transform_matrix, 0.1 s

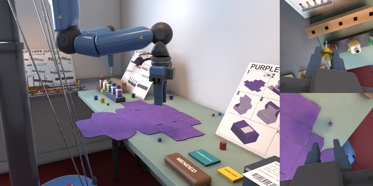R 337 -412 147, 0 0 -100, -77 -64 0, 30. L 473 436 171, 0 0 -100, -49 -87 0, 23. Base. Camera -81 -1070 366, 44 86 -24, 89 -46 -1
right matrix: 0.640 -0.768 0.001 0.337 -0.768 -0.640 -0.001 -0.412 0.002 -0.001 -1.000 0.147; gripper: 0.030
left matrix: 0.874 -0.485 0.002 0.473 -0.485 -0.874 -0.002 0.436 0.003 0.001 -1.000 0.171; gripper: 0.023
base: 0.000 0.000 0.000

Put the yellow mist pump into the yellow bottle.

right matrix: 0.641 -0.768 0.001 0.337 -0.768 -0.641 0.000 -0.411 0.001 0.000 -1.000 0.147
left matrix: 0.997 -0.080 0.003 0.465 -0.080 -0.997 -0.001 0.426 0.003 0.000 -1.000 0.173; gripper: 0.000
